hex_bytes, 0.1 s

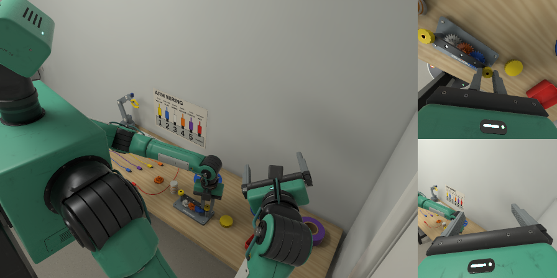R 169 416 486, 12 7 99, 90 -42 -8, 110. L 41 892 769, 0 100 0, 98 0 -22, 25. Base. Camera 970, 3 59 81, 100 -5 0

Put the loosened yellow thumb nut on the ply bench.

8008008008008008000008008008007FE7FD543E3C800800800
